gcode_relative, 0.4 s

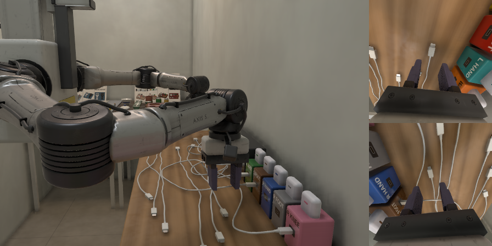R 530 -331 69, 1 -5 -100, -100 -8 0, 40. L 537 258 69, -1 5 -100, 100 9 0, 40. Base. Camera 392 -934 333, 8 98 -21, 100 -8 1

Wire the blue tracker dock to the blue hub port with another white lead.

T1 G91 G1 X0.0 Y-0.6 Z-3.1 A0.3 B0.0 C0.0 S39.8
T2 G91 G1 X0.3 Y0.9 Z-3.7 A0.0 B0.0 C0.3 S39.8
